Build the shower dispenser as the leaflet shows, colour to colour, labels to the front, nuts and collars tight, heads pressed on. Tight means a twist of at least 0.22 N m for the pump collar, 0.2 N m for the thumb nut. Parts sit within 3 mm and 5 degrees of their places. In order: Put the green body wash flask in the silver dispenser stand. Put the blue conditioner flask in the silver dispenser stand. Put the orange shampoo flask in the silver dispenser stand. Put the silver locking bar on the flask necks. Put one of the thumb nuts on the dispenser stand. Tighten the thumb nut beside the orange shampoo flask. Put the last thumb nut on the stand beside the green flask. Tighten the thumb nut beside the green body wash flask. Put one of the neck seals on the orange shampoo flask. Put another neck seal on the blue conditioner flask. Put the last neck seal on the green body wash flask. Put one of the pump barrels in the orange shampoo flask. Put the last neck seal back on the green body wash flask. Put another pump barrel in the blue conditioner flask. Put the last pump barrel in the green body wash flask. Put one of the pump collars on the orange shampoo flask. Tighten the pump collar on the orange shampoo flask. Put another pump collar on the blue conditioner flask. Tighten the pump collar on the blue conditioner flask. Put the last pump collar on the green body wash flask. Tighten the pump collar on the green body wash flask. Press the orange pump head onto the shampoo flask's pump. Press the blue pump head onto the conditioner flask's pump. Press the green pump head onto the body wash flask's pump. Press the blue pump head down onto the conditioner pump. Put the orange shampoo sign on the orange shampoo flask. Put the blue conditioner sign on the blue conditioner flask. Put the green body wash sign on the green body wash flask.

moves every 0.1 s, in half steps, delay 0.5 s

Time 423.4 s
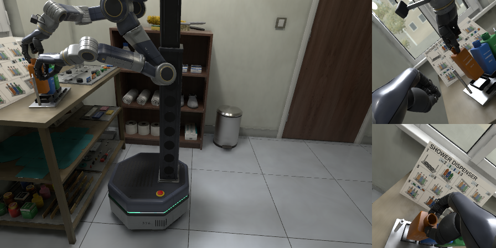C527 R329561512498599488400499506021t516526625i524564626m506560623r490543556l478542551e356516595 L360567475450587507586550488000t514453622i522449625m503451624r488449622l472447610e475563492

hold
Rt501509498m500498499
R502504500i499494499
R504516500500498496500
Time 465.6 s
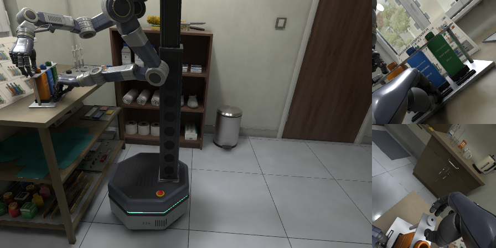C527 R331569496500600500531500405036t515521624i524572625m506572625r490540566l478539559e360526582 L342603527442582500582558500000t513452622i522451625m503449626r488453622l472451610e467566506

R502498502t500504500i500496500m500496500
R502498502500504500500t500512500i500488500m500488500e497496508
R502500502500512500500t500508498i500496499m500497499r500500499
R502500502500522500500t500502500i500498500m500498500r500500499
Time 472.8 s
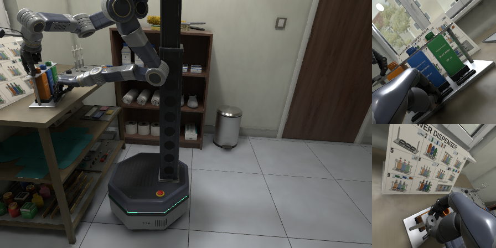C527 R332569496500600500428500570017t514530624i524562625m506562625r490543556l478542551e372524552 L342603527442582501582558500000t513452622i522451625m503449626r488454621l472451610e467566506

R498498502500418498500t500498500i500504500m500504500
R500500504500400498500t500497500i500505500m500504500
R503502506502396498500t500494500i500508501m500508501r500498503l501498502e467518604
R502502504502394498500t500494500r500497504l500499503 Lm501504498
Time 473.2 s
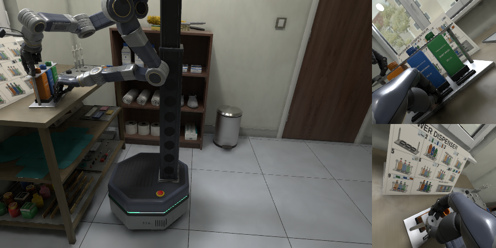C527 R332569496499600500425499567019t514528624i524563625m506562624r490543556l478542551e371525554 L342603527442582501582558500000t513452622i521450625m503449626r488454621l472451610e467566506

R504500502500394498500t501496500i500504500r500499505l501498506
R504500500500394498500t501499500m500502500r500499503l500499504e489506588
R504500500500394500500r500500502
R502498500498402500500t500501500r500500502l500500502e492488555
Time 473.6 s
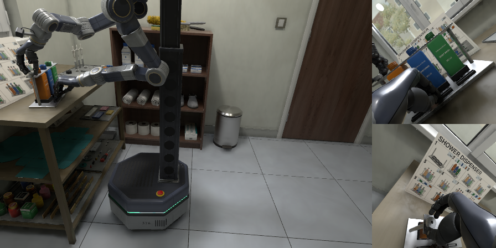C527 R331569496499600500400499504029t514524624i524568625m506568625r490543556l478542551e363529573 L342603527442582501582558500000t512452622i521451625m503449626r488454621l472451610e467566506

R500500500498410498500r500500502
R498498502500414498500r500500502
R498498500498416500500r500500502l500500502
R500498498498416500500r500500502
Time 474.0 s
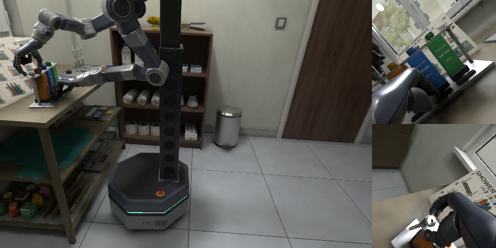C527 R332569496500600501421500439037t515520624i524572625m506572625r490541561l479540556e361531588 L342603527442582501582558500000t513452622i521451625m504449626r488454621l472451610e467566506

R502500500500412498500r500500502
R502500500500408498500e496468428
R502498500498434500500
R502496500498472500500
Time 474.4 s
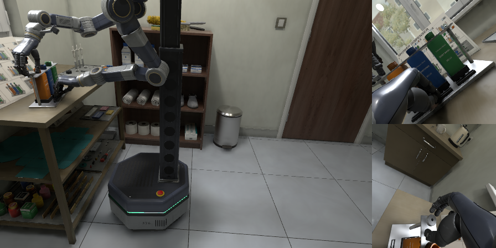C527 R331569496499600501485501401037t515521624i524572625m506573625r490541564l478540558e359529594 L342603527442582501582558500000t513452622i521451625m504449626r488454621l472451610e467566506

hold
hold
R500500500500502502500t500502500i500499500m500498500
R502500500500506502500t500510500i500491500m500490500
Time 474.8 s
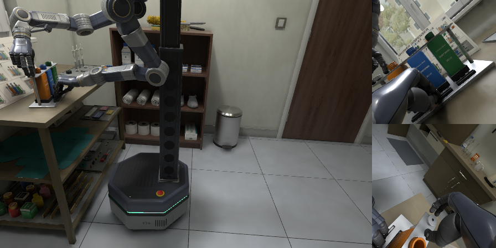C527 R332569496500600500544500410037t515521624i524572625m506573625r490541566l478540560e359524582 L342603527442582501582558500000t513452622i521451625m504449626r488454621l472451610e467566506

R502502502500512500500t500512500i500489500m500488500
R500500502500520500500t500504499i500499500m500498499
R500500500500550500500t501513496i499495498m500495497r500500498l501500498
R500500500500578500500t503524491i498489496m499489495r500500497
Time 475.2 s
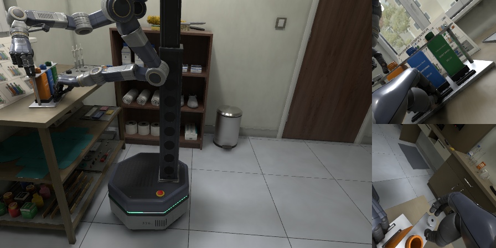C527 R332569496500600500546500411036t515521624i524572625m506572625r490541566l478540560e359524581 L342603527442582501582558500000t513452622i521451625m504449626r488454621l472451610e467566506

R504498500500588500500t504531487i498484495m499485494l501500497
R504498498500588500500r500500497
R502498498498586500500t504530487i498485495r500500497l501500498
R502498498498586500500i497485495l500500498
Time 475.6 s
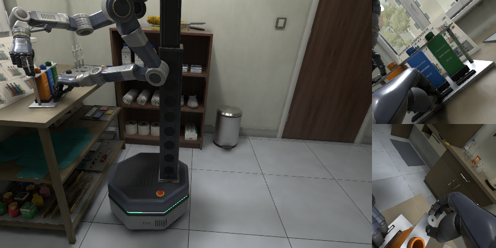C527 R331569496500600500526500403020t515530624i524566625m506565624r490541565l478540559e359527587 L342603527442582501582558500000t513452622i521450625m504449626r488454621l472451610e467566506

R502498496500586500500r500500497l500500498
R502498496500592500500m500488495l500500498
R500500496500600500500t506529488i498486495m500489495r500501497l500501498e503494433
R500500496502604500500t507528489m500490496l500501498
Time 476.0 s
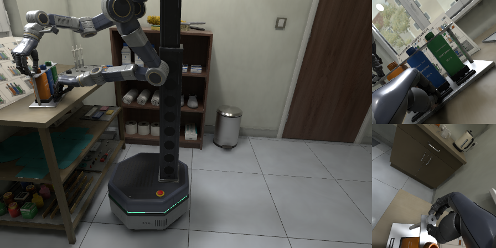C527 R332569497500600500461500408016t514532623i524564625m506562624r490540562l479540556e360529596 L342603527442582500582558500000t513452622i521451625m504449626r488454621l472451610e467566506

R498498496502604500500t508527489i498488496r500501498l500501498
R498498498502604502500t508526490m500491496l500501498e521484397
R498498498502604502500t509525491i497490497m500492497r499501499
R496500498502604500500t509524491i498490497
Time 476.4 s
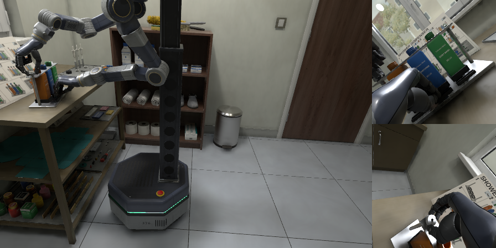C527 R332569497500600499411500454015t512532623i524563625m506561624r490540559l479540554e360529587 L342603527442582500582558500000t512452622i521451625m504449626r488454621l472451610e467566506

R496500498502596500500r499501499
R498500500502562500500t510524491i499491497m500493497r500501499
hold
R498500500500506500500t510523492
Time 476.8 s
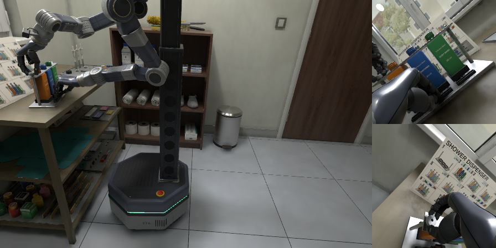C527 R332569496500600499405500530016t511531624i524563624m506561624r490542557l478541551e365527566 L342603527442582500582558500000t513452622i521450625m504448626r488454621l472451610e467566506

hold
R496500500
Rt507519494i498492498m500494498
R496500500502496500500t503507498i499497499m500498499
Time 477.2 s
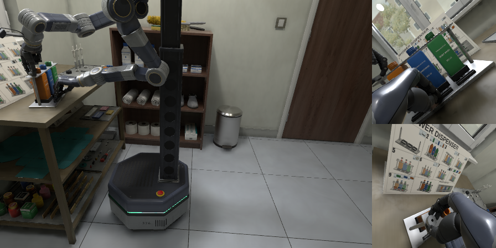C527 R332569496500600500428500569016t512531624i524563625m506561624r490543556l478542551e371524553 L342603527442582501582558500000t513452622i521450625m504448626r488454621l472451610e467566506

R496498500502488500500t500499500i500501500m500501500
R496500500500458500500t500498500i500502500m500502500e474506543
R496500500500422498500t501498500i500504500m500503500
R500500502502402498500t501498500i500505500m500504500
